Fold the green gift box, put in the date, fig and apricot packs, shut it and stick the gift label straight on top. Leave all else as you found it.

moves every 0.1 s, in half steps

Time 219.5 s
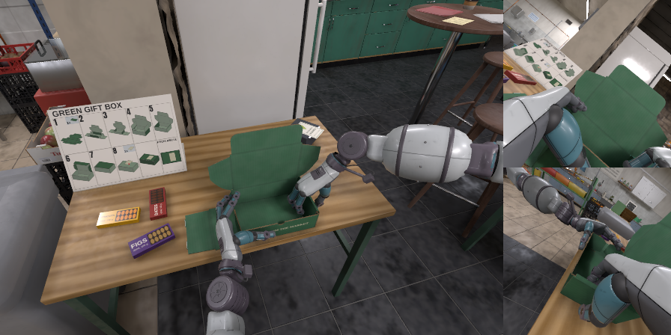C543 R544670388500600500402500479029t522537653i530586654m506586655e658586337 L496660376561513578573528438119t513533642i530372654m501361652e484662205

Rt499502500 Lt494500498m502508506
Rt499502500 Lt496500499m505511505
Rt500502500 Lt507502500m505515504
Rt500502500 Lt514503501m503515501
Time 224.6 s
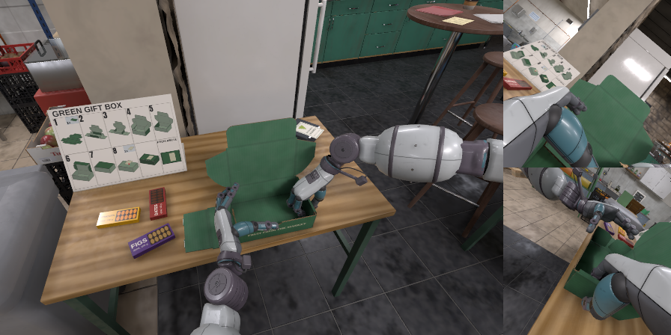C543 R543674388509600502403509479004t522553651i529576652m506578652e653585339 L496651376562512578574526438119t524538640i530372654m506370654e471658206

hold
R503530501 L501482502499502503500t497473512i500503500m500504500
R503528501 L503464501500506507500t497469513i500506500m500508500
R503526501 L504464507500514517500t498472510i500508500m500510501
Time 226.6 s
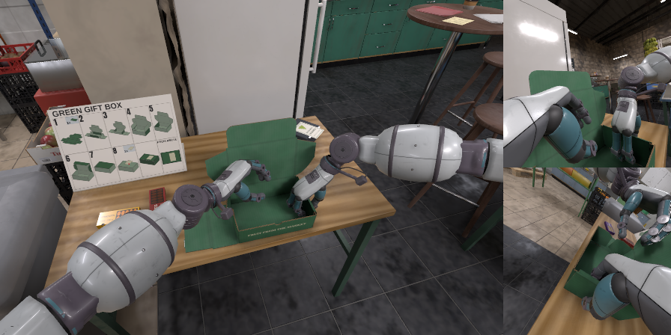C543 R543674388509600502403510479004t522553651i529577652m506578652e653585339 L505642386562574527475551418033t522469653i530416654m506414654e413595252

L515494519499526530500t500501500i500499500e500424565
L515498519499526530500m500499500e506430566
L519500521499526530500t500501500e513438566
L523502523500526532500e520442566
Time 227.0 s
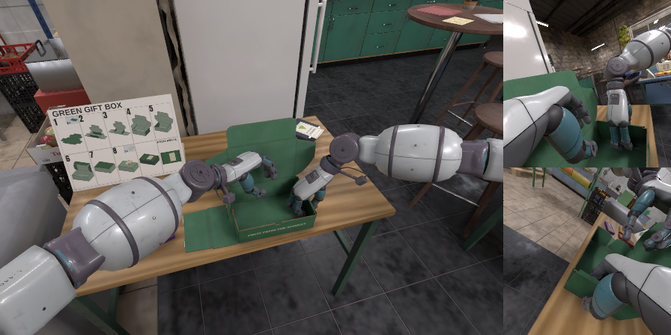C543 R543674388509600502403510479004t522553651i529576652m506578652e653585339 L508642389549585517451543425037t521471653i530413654m506413654e414581264

L526502524500526532500e528446566
L530506523499526530500
L534510525499524530500
L537514526500524532500
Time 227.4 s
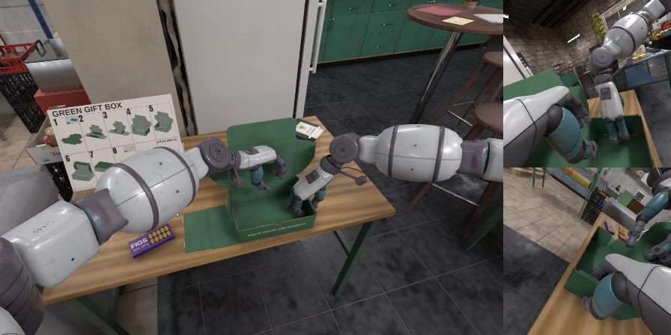C543 R543674388509600502403510479004t522553651i529576652m506578652e653584339 L514643393532594510430531435037t521471653i530413654m506413654e421573278

L538514527500524532500
L541516528500524532500
L546518529500522529500e561466570
L550522527500518522500e560476561
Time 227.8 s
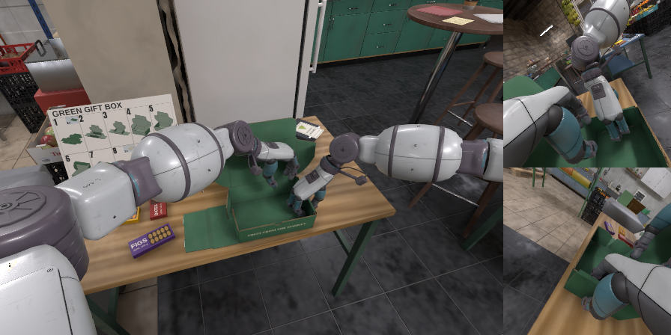C543 R543674388509600502403510479004t522553651i529576652m506578652e653585339 L522646398513599506416515448037t521471653i530413654m506413654e432566291

L550526524499512513500
L545528523500506507500
L537526519
L522518512
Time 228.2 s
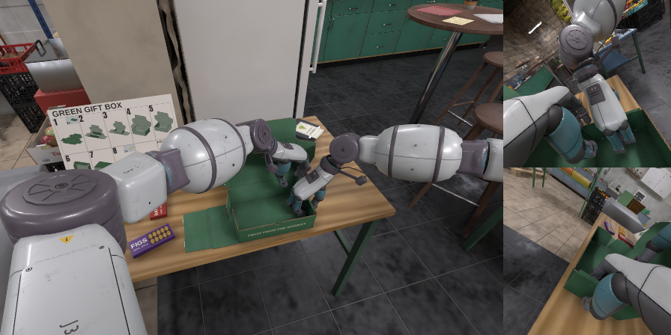C543 R543674388509600502403510479004t522553651i529576652m506578652e653585339 L530651402509599505413510452037t521471653i530413654m506413654e442566299

L509508506500498500500
hold
hold
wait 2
L498504501
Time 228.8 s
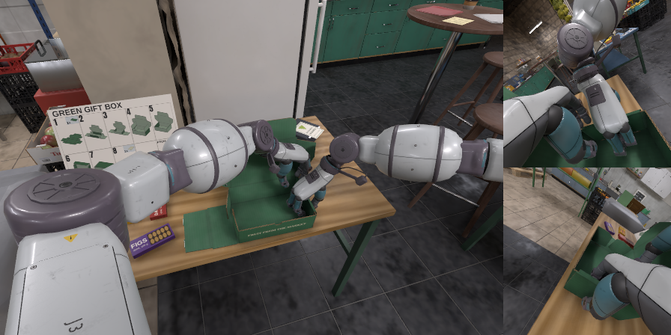C543 R543674388509600502403510479004t522553651i529576652m506578652e653585339 L531651402509599506413510451037t521471653i530413654m506413654e442567300

L500506500
hold
hold
hold
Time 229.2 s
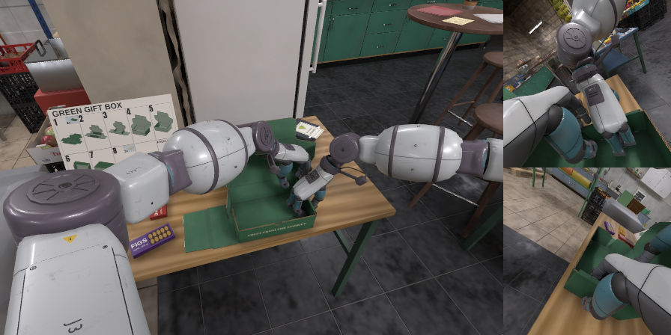C543 R543674388509600502403510479004t522553651i529576652m506578652e653585339 L531652401509599506413511451037t521471653i530413654m506413654e442567300

L499516503
L499528503
L501534502
L502528503
